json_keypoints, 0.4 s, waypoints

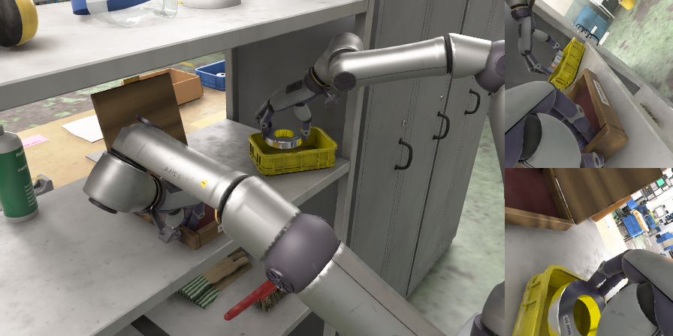R 591 -303 1088, 12 -26 -96, 94 34 2, 77, tips 17 8 137, 27 100 138, 5 103 138, -16 96 134. L 629 74 1029, 27 -23 -94, 21 96 -18, 7, tips 16 -40 137, 23 -63 138, 5 -64 138, -13 -65 133. Camera 162 650 1554, 42 -77 -47, -88 -48 0
{"right": {"points": [577.3, -271.0, 1203.2, 545.8, -318.9, 1087.2, 637.2, -286.4, 1089.5], "thumb": [16.5, 8.0, 136.9], "index": [27.0, 100.0, 138.2], "middle": [5.5, 103.0, 138.1], "ring": [-15.8, 96.0, 134.2]}, "left": {"points": [597.2, 101.4, 1141.0, 631.9, 86.9, 1026.2, 626.2, 60.9, 1031.0], "thumb": [16.5, -40.1, 136.5], "index": [23.5, -63.2, 137.6], "middle": [5.5, -64.0, 138.4], "ring": [-13.0, -64.5, 133.2]}}

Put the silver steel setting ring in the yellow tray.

{"right": {"points": [571.1, -291.3, 1201.6, 546.2, -336.5, 1085.7, 624.0, -309.9, 1087.8], "thumb": [20.0, 50.3, 128.1], "index": [24.9, 73.1, 136.4], "middle": [5.5, 85.8, 136.1], "ring": [-16.0, 96.1, 134.2]}, "left": {"points": [597.5, 101.8, 1140.6, 631.3, 83.9, 1026.4, 627.1, 64.6, 1029.9], "thumb": [18.6, -57.9, 130.5], "index": [22.5, -55.0, 134.7], "middle": [5.5, -54.0, 133.4], "ring": [-13.1, -62.1, 132.6]}}
